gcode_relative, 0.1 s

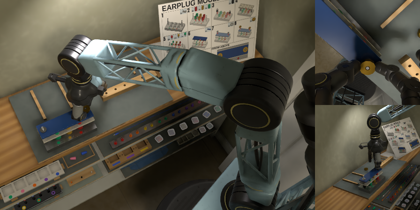R 642 178 110, 0 0 -100, 45 -89 0, 23, tips 0 -24 176, 30 95 176, 0 22 178, -30 94 176. Camera 187 508 1108, 25 -44 -86, -74 -66 12

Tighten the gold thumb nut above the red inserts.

G91 G1 X0.0 Y0.0 Z0.0 A0.0 B0.0 C-9.3 S7.8
